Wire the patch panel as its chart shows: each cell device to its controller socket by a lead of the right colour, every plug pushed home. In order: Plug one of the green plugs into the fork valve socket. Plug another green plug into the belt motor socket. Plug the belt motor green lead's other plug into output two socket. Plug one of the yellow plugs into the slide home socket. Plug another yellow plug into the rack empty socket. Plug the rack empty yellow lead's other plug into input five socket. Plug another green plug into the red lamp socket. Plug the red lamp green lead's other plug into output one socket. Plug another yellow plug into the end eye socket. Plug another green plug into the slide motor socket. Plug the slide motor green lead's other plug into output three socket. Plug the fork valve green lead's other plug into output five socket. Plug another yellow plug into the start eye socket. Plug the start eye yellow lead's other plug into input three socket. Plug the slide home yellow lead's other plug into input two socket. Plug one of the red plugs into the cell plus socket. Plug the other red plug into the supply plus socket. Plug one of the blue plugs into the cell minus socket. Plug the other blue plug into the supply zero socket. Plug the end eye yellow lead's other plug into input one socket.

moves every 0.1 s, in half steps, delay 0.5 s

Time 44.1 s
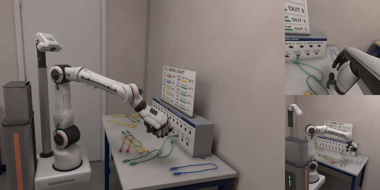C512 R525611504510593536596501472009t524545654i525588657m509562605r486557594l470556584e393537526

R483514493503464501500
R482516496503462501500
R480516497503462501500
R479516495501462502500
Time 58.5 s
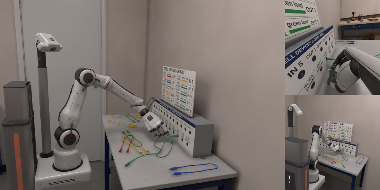C512 R547636573559579517526501403000t525553654i526578656m509564589r486561579l468559572e420542541

R505496502494500519500t502512493i502490495
R506496499495500516500t501510495i501492496
R504496500496500514500
R504496500497500511500t501509495i501493497
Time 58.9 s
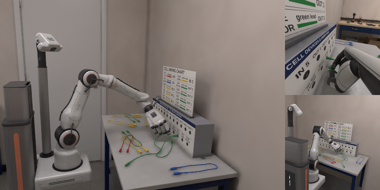C512 R547636573545588513526501403000t525553654i526578656m509564589r486561579l468559572e425544544

R507498501
R510498502501500502500
R508498502
R507498501
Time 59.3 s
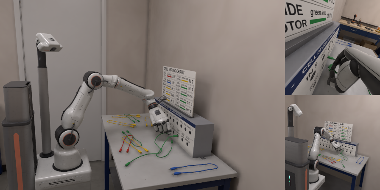C512 R548636573532594509525501403000t525553654i526578656m509564589r486561579l468559572e431547547

R504498500
R504498500
R504498500
R507498501
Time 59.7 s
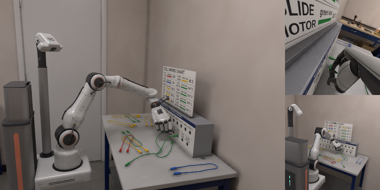C512 R549636574528596508525501403000t525553654i526578656m509564589r486561579l468559572e433548548

R507498501
R507498501
hold
Rt502510495i502492496
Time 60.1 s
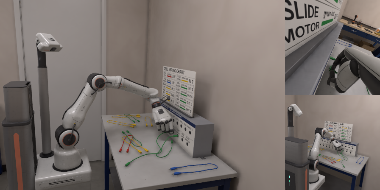C512 R551636574528596508525501403000t525553654i526578656m509564589r486561579l468559572e434549548

Rt502512494i502490495
Rt502514492i502488493
Rt503517491i503485492
R504498500499502498500t503519489i504483490
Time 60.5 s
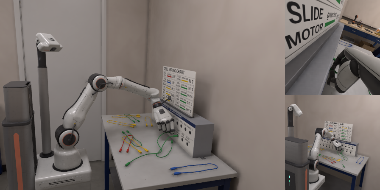C512 R552636575528596508525501403000t525553654i526578656m509564589r486561579l468559572e435550549

R508498502501506497500t503520489i503482490
R511498503501506497500t503522488i503481489
R512498501499506498500
R512496501
R513498502
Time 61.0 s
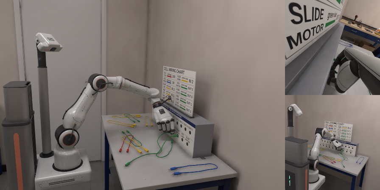C512 R552636575528596508525501403000t525553654i528578657m509564589r486561579l468559572e436550549

R513498502502500499500
R513498502
hold
R505498502
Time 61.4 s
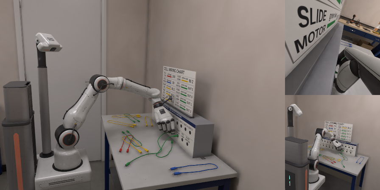C512 R554636576530595507521500402000t524553654i527578657m509564589r486561579l468559572e438552551

hold
hold
R504498500t503511495i501489495
R502498499t500499500i500499500
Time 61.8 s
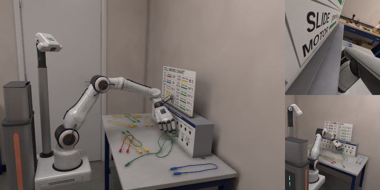C512 R555636576530595507520501402000t523554654i527579657m509564589r486561579l468559572e438552551

R500498500i500501500
R497498499t500498500i500502500
R489500497500498500500t500498500i500502500
R480500493501498497500t500497500i500502500
R474498489500496496500t501494500i500507499m500499506r500498505l501498505
R474496489500494496500i499506499m500497510
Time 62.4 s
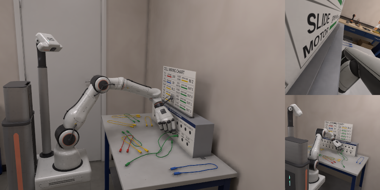C512 R556635576531595507521501402000t523553654i526579657m509564589r486561579l468559572e438552551

R476496490501496497500t501497501i499504500m499498512r500497509l501497508
R483496493502498499500i499500500m499500509r500499506l501499505
R488498495t501500500m500501506r500500505l500500504
R493498495500498500500r500500503l501500502
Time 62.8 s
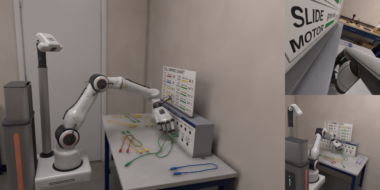C512 R553636575532594508522501402002t523550654i526582657m509564589r486561579l468559572e436551550

Rm500500502r500500503l501500502
Rl501500502
Rr500499502l500500502
hold
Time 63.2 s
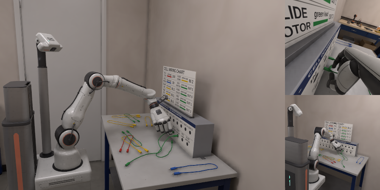C512 R549635574533594510525501403008t524546655i525588657m509562603r486558589l469556581e430547546

R497496499t500499500i500501500r500499501
R494486497
R487474493499502498500
R475462484499506498500
R465454473502510499500
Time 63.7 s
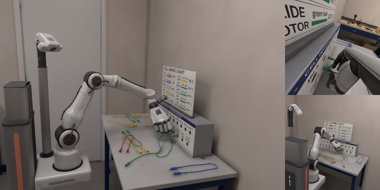C512 R548635573533594510526501403007t524546654i525587657m509561605r486557593l469556584e430546546

R459458461502522499500
R456468451500532500500
R458480452498536501500
R461486453500538500500
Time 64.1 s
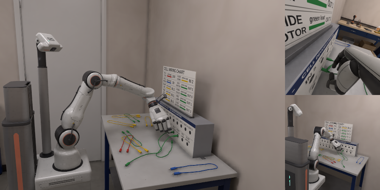C512 R545630572534594509524500403009t524545654i525588657m509562605r486557594l469556584e426545544

R463492456500538500500
R465494455498538501500
R466494457498538501500
R468496461498536501500
